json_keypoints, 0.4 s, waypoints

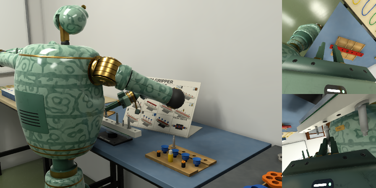R 274 -48 150, -64 66 -39, -72 -69 1, 11. L 289 342 228, -1 0 -100, 99 17 -1, 26. Base. Camera -916 -1044 586, 81 54 -23, 55 -84 -1
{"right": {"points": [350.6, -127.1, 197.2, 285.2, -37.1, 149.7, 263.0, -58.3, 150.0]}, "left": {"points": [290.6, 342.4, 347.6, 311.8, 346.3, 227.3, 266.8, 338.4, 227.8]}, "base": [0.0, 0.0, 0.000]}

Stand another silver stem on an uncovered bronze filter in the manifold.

{"right": {"points": [351.0, -127.9, 191.0, 281.9, -41.6, 143.3, 267.4, -55.4, 143.5]}, "left": {"points": [290.3, 341.8, 347.8, 311.0, 345.6, 227.6, 266.8, 337.9, 228.1]}, "base": [0.2, 0.1, 0.000]}
